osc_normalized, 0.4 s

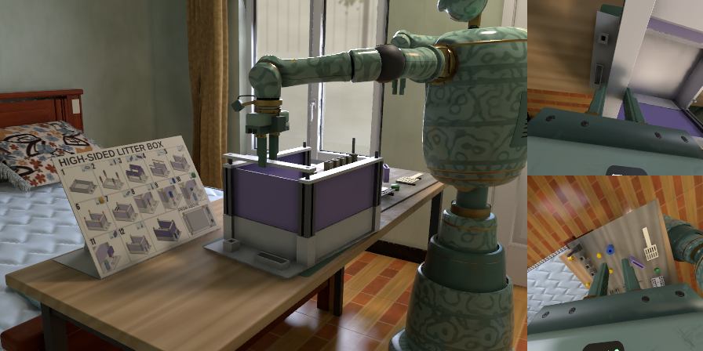R 481 -234 1134, 0 0 -100, -100 0 0, 24. L 136 792 1023, 0 0 -100, 16 -99 0, 29. Base. Camera -746 1544 1265, 75 -62 -23, -64 -77 0

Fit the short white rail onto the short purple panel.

[0.000, 0.000, 0.000, 0.000, 0.000, 0.000, 0.56, 0.001, 0.002, -0.045, 0.000, 0.000, 0.000, 1.00, 0.000, 0.000, 0.000]
